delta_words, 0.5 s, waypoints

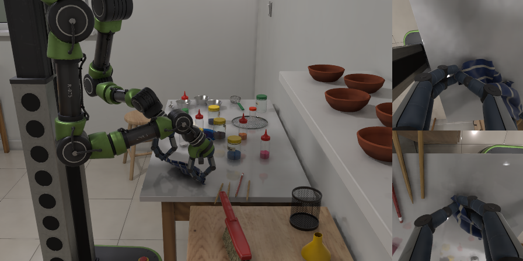R 11 694 1296, 0 99 12, -100 1 -7, 0, tips 0 -4 142, 12 7 144, -12 7 145. L -129 683 1445, 0 100 -1, 97 0 -24, 0, tips 0 4 141, 12 -7 145, -12 -6 145. Base. Camera 728, 0 37 93, 100 1 0

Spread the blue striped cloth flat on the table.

R left 4 near 3 tipnear 1 ccw 1t500514492i500487494m500487494 L left 3 down 9 away 2 cw 1t500487494i500513494m500513494 B500500500
